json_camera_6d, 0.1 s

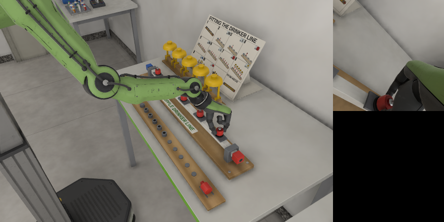R 196 70 978, 14 91 40, 96 -23 19, 12, tips 14 28 124, 15 65 125, 7 45 63, -10 42 56. Base. Camera 786, -7 -77 -63
{"arm": {"position": [0.196, 0.070, 0.978], "rotation": [-0.261, -0.354, 0.898, 0.955, -0.228, 0.188], "gripper": 0.012, "thumb": [0.014, 0.028, 0.124], "index": [0.015, 0.065, 0.125], "middle": [0.007, 0.045, 0.063], "ring": [-0.010, 0.042, 0.056]}, "base": [0.000, 0.000, 0.000]}

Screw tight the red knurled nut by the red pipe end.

{"arm": {"position": [0.196, 0.069, 0.978], "rotation": [-0.154, -0.440, 0.884, 0.983, -0.156, 0.094], "gripper": 0.000, "thumb": [0.017, 0.044, 0.119], "index": [0.017, 0.050, 0.120], "middle": [0.007, 0.045, 0.063], "ring": [-0.010, 0.042, 0.056]}, "base": [0.000, 0.000, 0.000]}
